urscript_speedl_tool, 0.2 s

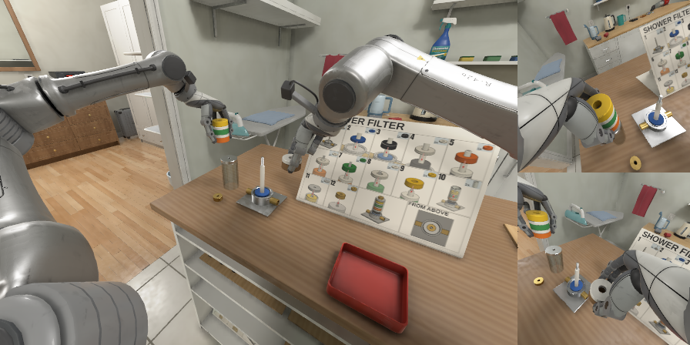R 84 209 449, -33 94 11, 27 -2 96, 40, tips 14 20 134, 26 76 135, 7 77 135, -12 46 60. L -119 200 617, 23 96 -16, -58 0 -82, 39, tips 14 -21 134, 26 -77 136, 7 -77 135, -11 -47 60. Head 35 28. Camera 1281, 0 47 88, 100 0 0

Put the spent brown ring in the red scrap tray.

speedl(in_tool([-0.133, -0.098, 0.007, 0.00, 0.00, 0.00]), a=5) # right
rq_move(204) # right
set_thumb([0.000, 0.000, 0.000]) # right
set_index([0.000, 0.000, 0.000]) # right
set_middle([0.000, 0.000, 0.000]) # right
set_ring([0.000, 0.000, 0.000]) # right
speedl(in_tool([0.000, 0.000, 0.000, 0.00, 0.00, 0.00]), a=5) # left
rq_move(194) # left
set_thumb([0.000, 0.002, 0.005]) # left
set_index([0.000, 0.000, 0.000]) # left
set_middle([0.000, 0.000, 0.000]) # left
set_ring([0.000, 0.000, 0.000]) # left
set_head([0.00, 0.00])
